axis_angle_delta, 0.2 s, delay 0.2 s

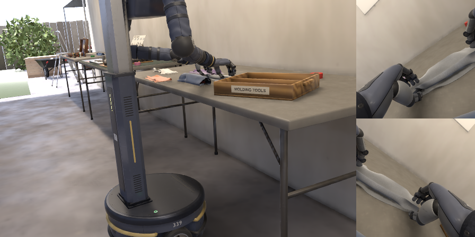R 442 -86 833, 46 5 -88, 89 -1 46, 25, tips 15 27 124, 21 67 125, 4 67 125, -12 67 122, -28 69 109. L 446 115 833, 46 -7 -88, -88 1 -47, 25, tips 15 -27 124, 21 -67 126, 4 -67 125, -13 -68 121, -28 -69 109. Base. Camera -614 -1568 1086, 44 86 -25, 88 -47 -8

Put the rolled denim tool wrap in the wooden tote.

right position: -1.8 0.0 2.5; rotation: 0.05 1.00 0.01 5.3; gripper: 3.4; thumb: 0.0 -0.4 0.0; index: 0.0 0.5 0.0; middle: 0.0 0.4 0.0; ring: 0.0 0.4 0.0; little: 0.0 0.5 0.0
left position: -1.8 0.1 2.4; rotation: 0.06 1.00 0.01 5.2; gripper: 3.4; thumb: 0.0 0.4 0.0; index: 0.0 -0.4 0.0; middle: 0.0 -0.4 0.0; ring: 0.0 -0.4 0.0; little: 0.0 -0.4 0.0
base: 0.0 0.0 0.0
